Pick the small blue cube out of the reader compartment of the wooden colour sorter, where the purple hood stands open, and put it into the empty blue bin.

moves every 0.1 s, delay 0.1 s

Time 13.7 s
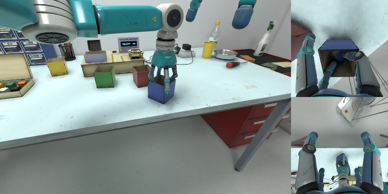C534 R538500308500600500414500552126t500427623i572500623m500572623r428500623e588468260 L519557362500600500599500511026t500519623i578500621m500479623r422500621e454500329

hold
Lt500502500i506500497m500501500r494500497
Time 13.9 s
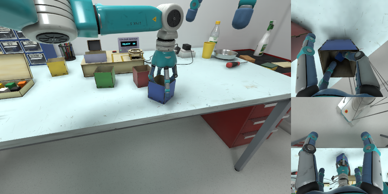C534 R538500308500600500414500552126t500427623i572500623m500572623r428500623e588468260 L519557361500600500599500511026t500519623i578500621m500479623r423500621e454501329

L499495499t500506500i511500493m500497500r489500493
L499479499t500514500i511500493m500488500r486500491
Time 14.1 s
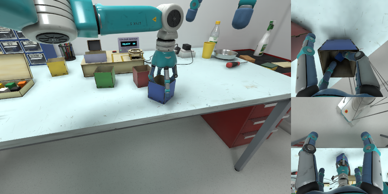C534 R538500308500600500414500552126t500427623i572500623m500572623r428500623e588468260 L519557361500600500599500511026t500519623i578500621m500479623r422500621e454501329

L499460499t500521500i511500493m500479500r487500491
L499449499t500525500i509500493m500473500r491500493e498482508
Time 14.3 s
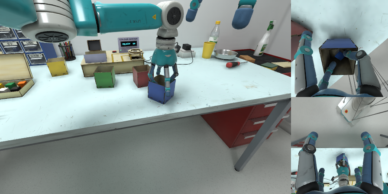C534 R538500308500600500414500552126t500427623i572500623m500572623r428500623e588468260 L519554361500600500599500511034t500524623i586500616m500477623r414500616e453499329

L499448499t500527500i507500494m500471500r495500496e500481507
L500456499t500526500m500471500r498500498
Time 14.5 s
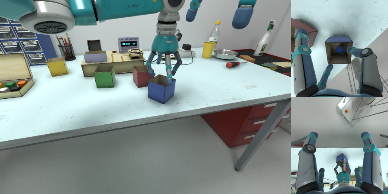C534 R538500308500600500414500552126t500427623i572500623m500572623r428500623e588468260 L519543361500600500599500511063t500539623i591500613m500462623r406500611e453495331

L501467500t500523500i503500498m500476500r497500497
L500481500t500515500m500482499
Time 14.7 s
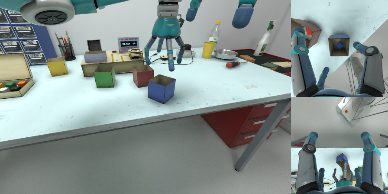C534 R538500308500600500414500552126t500427623i572500623m500572623r428500623e588468260 L519531361500600500599500511106t500560624i595500609m500441624r406500611e453489333

Lr497500497e499493502
Lt500505500
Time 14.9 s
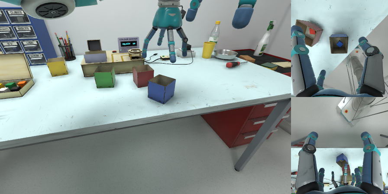C534 R538500308500600500414500552126t500427623i572500623m500572623r428500623e588468260 L519528361500600500599500511126t500570623i597500608m500429623r406500611e453488334

L500499499t500502500m500499500
hold
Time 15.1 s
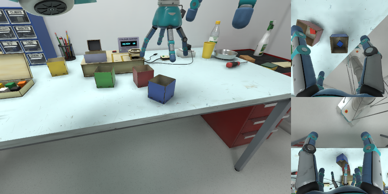C534 R538500308500600500414500552126t500427623i572500623m500572623r428500623e588468260 L519529361500600500599500511126t500573623i596500609m500427623r406500611e453487334

hold
hold
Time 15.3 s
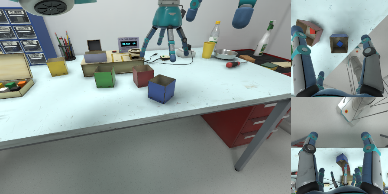C534 R538500308500600500414500552126t500427623i572500623m500572623r428500623e588468260 L519529361500600500599500511126t500573623i596500609m500427623r406500611e453487334

hold
hold
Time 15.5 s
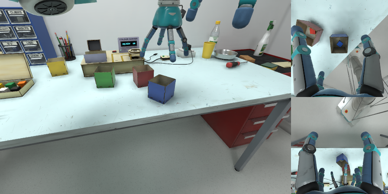C534 R538500308500600500414500552126t500427623i572500623m500572623r428500623e588468260 L519529361500600500599500511126t500573623i596500609m500427623r406500611e453487334

hold
hold
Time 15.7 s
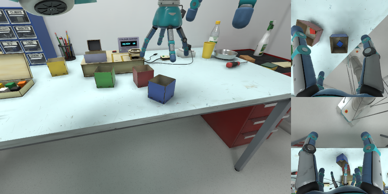C534 R538500308500600500414500552126t500427623i572500623m500572623r428500623e588468260 L519529361500600500599500511126t500573623i596500609m500427623r406500611e453487334

hold
hold
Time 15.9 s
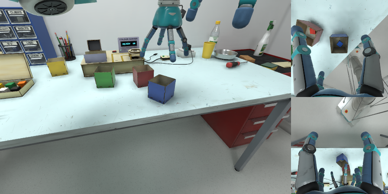C534 R538500308500600500414500552126t500427623i572500623m500572623r428500623e588468260 L519529361500600500599500511126t500573623i596500609m500427623r406500611e453487334

hold
hold
hold
hold
hold
hold
hold
hold
hold
hold
Lr497500497
hold
hold
hold
hold
hold
hold
hold
hold
hold
hold
hold
hold
hold
hold
hold
hold
hold
hold
hold
hold
hold
hold
hold
hold
hold
hold
hold
hold
hold
hold
hold
hold
hold
hold
hold
hold
hold
hold
hold
hold
hold
hold
hold
hold
hold
hold
hold
hold
hold
hold
hold
hold
hold
hold
hold
hold
hold
hold
hold
hold
hold
hold
Lr499500499
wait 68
done
